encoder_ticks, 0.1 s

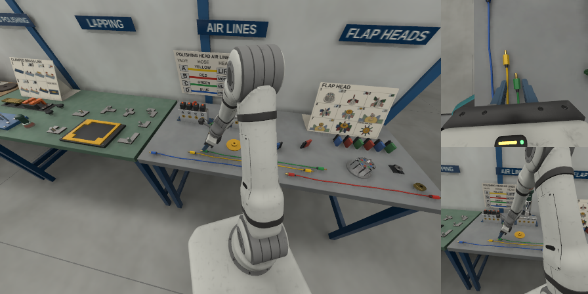R joints 3 27 119 53 33 -112, 558 72 56, 20 43 -88, 90 -44 -1, 32. Torso joints 495. Base. Head -15 48. Camera 1 130 665, 65 -17 -74, -25 -97 0
2081,2360,3406,2649,2425,775,32,495,0,0,2048,1881,2594

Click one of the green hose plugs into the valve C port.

2087,2372,3403,2667,2430,738,32,495,0,0,2048,1881,2594
